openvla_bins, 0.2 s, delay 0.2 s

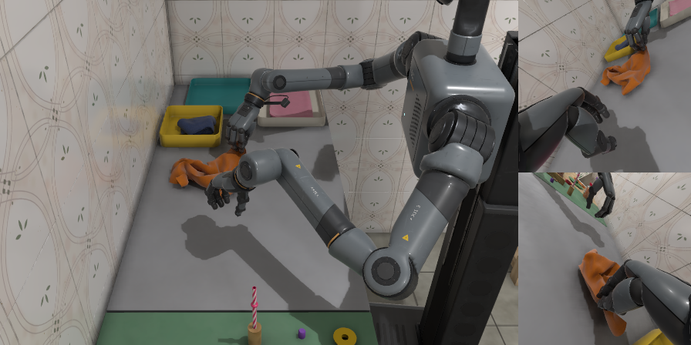R -57 -78 1589, -14 83 54, -58 38 -72, 0, tips 15 42 124, 24 51 125, 6 52 125, -13 47 121. L -71 84 1292, -5 78 62, 69 47 -54, 35, tips 17 -21 123, 26 -73 125, 6 -73 124, -15 -73 121. Base. Camera 1734, 0 -82 -58

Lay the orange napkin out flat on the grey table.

134 133 136 114 127 132 0 128 128 128 128 128 128 128 128 128 128 128 128 128 128 128 128 128 128 93 128 128 128 128 128 128 128 128 128 128 128 128 128 128 128
